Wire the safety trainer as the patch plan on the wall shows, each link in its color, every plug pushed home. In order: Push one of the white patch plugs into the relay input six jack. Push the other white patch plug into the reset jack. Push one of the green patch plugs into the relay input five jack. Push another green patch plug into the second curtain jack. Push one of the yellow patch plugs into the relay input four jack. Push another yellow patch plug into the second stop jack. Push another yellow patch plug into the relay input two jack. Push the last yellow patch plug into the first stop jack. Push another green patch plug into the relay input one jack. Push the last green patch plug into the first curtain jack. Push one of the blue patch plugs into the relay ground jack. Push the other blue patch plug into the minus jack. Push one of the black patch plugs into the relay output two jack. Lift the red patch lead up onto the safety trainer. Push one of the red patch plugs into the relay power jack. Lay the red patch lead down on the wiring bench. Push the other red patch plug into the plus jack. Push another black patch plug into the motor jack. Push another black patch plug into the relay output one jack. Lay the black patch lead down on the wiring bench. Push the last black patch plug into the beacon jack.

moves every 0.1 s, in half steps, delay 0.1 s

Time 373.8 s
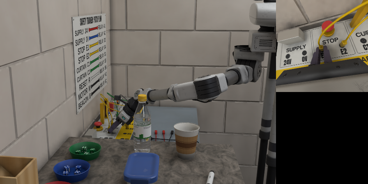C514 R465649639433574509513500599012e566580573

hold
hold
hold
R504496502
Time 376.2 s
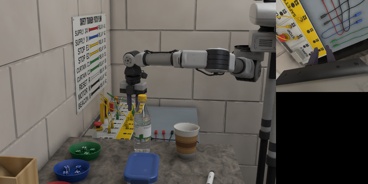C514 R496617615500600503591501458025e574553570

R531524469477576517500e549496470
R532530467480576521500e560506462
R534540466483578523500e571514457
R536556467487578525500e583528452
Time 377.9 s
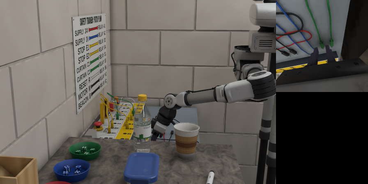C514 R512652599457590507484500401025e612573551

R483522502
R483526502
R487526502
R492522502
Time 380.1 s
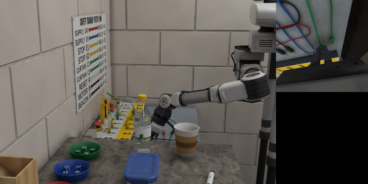C514 R507651600459591505488500401012e606572552

R479418530502444462500
R479428530505440462500e407444545
R481440531510440462500e416462545
R481450531513440464500e427480542
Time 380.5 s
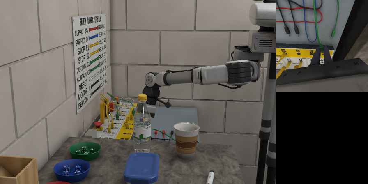C514 R503635605481598496524501403012e589561559

R481460531519440465500e435494540
R479466530522440469500e448502533
R479472530525440471500e459512525
R482476529528440474500e471520516
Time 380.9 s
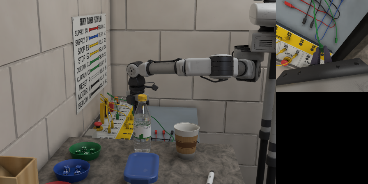C514 R499626612505600505562501422012e576558567

R482482529531440476500e482524508
R481484531534440480500
R481486531535438483500
R482490529536438488500
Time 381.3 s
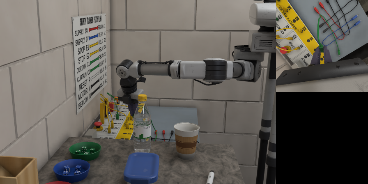C514 R496622618515594531589501454012e572563569

R482492529539440492500e533540473
R481496531539440496500e542540469
R479500530538440501500e553544465
R478506531539440503500e559554466
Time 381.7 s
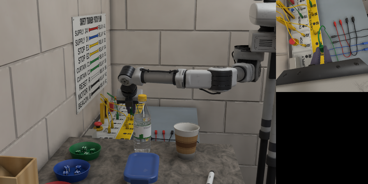C514 R492620624502582558600500496012e577571564

R478516531539440508500e566562468
R478526531538440514500e571564471
R480542532534440517500e568562476
R479556534532442520500e556558485
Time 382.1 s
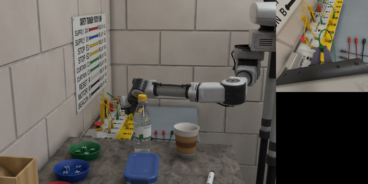C514 R487623630471563572593500537012e590582558

R484568530526452519500e540554494
R492574518516468513500
R498566508508484507500
R500550504
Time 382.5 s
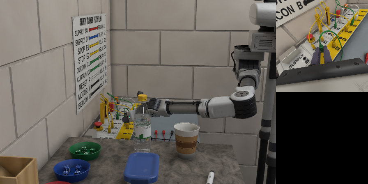C514 R484636636441545567575500566012e598593556

R499532502
hold
hold
hold
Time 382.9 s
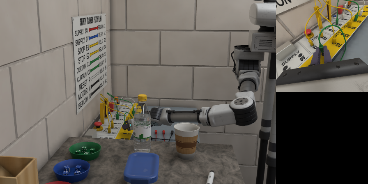C514 R484643636439544566574500568012e599599558

hold
R500502500
R498504499
R498508499
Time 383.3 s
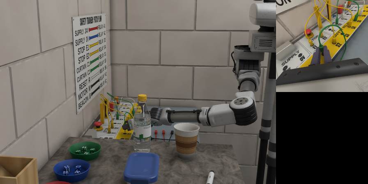C514 R484643636439544566574500567012e599599558

R500510500
R500512500
R500512500
R500514500
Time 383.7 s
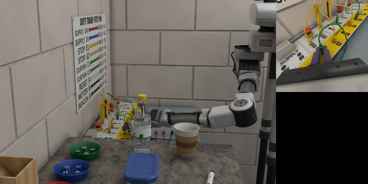C514 R484645636439544567574500567012e599600558

R501516498
R501516498e497500501
R500516500e497500501
R500518500e495500502
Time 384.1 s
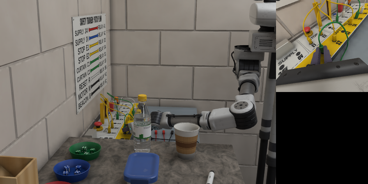C514 R484647636439543567574500567012e599603559

R500522500
R500522500
R500522500
R500528500
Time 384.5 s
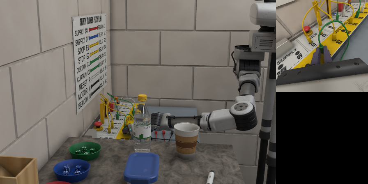C514 R484648636439542567574500568012e599604559

R500532500
R497504501499500497500
R497504501497500496500
hold
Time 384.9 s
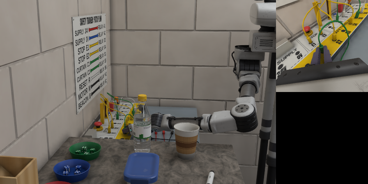C514 R484648636439542567574500568012e600606560

hold
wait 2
R500502500
hold
hold
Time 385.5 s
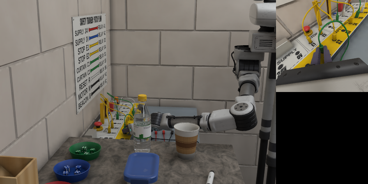C514 R484648636439542567574500568012e600604559

hold
R500500500
hold
hold
hold
R500500500500500500518
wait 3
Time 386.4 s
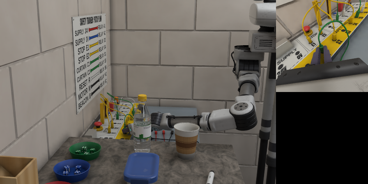C514 R484648636439543567574500568014e600604559

hold
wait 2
R508498490498500499500
R519492478
R531476464494508494500
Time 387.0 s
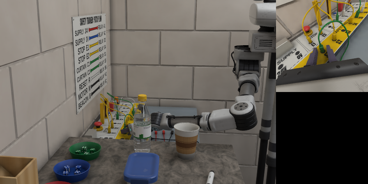C514 R484648636439543566574500568030e600604559

R537460458488518489500
R537446454472534480500e490416481
R535436453460548473500e458388489
R530436457451556473500e436374501
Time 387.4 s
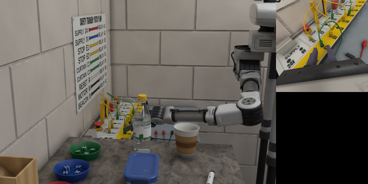C514 R491641628450554568581500559030e604595555

R527446463449558477500e423384515
R525460466446560482500e426394528
R524470465443560487500e431402535
R524484465439560494500e444416535
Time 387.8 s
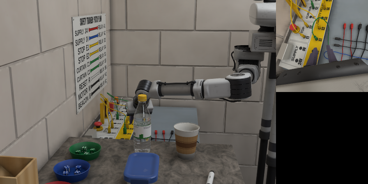C514 R497630620486581557597501523030e590572557

R524488465441560500500e456422535
R524494465443560505500e472426530
R524500465441558511500e487432525
R523504467445558518500e505438516
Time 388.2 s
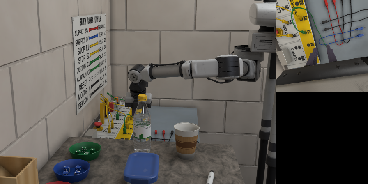C514 R502627612503598522598501481030e582556564

R524506465447558521500e518466501
R522510464451558528500e535484487
R524516465452558533500e548510471
R525526463456558538500e563518464
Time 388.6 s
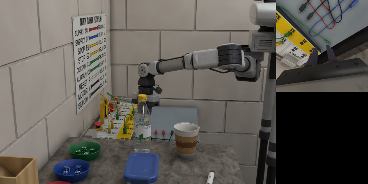C514 R506628605489598485582501443030e585548565

R525534463461558542500
R524550461466556545500
R524562465472554546500
R517568468481544540500
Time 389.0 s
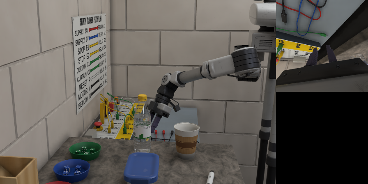C514 R511636598453583471553500415030e599552557

R509564475487534532500
R500554484492520518500
R496540491497510510500
R496522495
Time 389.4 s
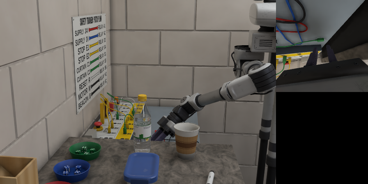C514 R514648593430568478530500405030e613567551

R499510497500500500500
hold
hold
R496484498500494500495
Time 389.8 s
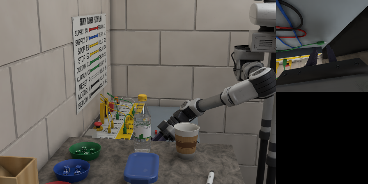C514 R513651593429567478529500404030e614570551

R496466500500488500500
R493444505500476500500
R492430510500462500505
R487424511500446500500
